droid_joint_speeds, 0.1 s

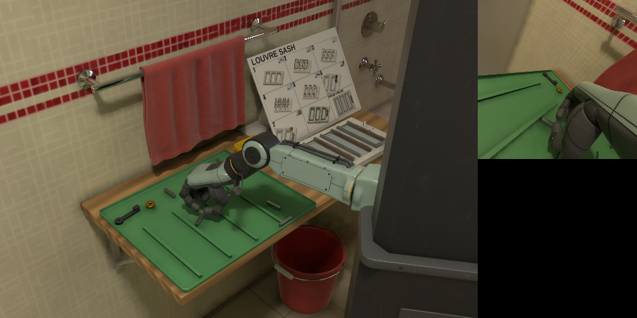R joints -65 -3 94 9 -47 -13, 251 474 30, 3 12 -99, 27 96 12, 0, tips 23 42 129, 24 70 130, 8 52 89, -14 48 80. Torso joints 760. Base. Camera -695 205 832, 82 15 -55, 18 -98 0

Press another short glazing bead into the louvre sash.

[-0.13, 0.03, -0.22, -0.13, 0.22, 0.13, 1.00, 0.000, 0.000, 0.000, 0.000, 0.000, 0.000, 0.000, 0.000, 0.000, 0.000, 0.000, 0.000, 0.000, 0.000, 0.000, 0.00]
